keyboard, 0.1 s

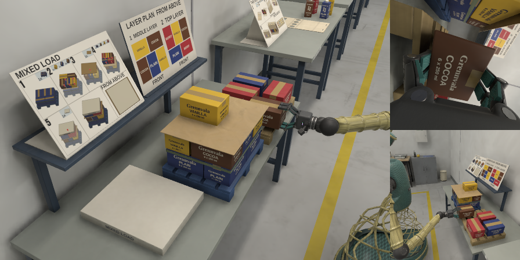R 409 904 1449, -88 2 47, -2 -100 1, 92. Base. Camera 1040, 0 56 83, 100 0 0

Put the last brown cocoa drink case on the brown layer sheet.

> a1 r6 x25
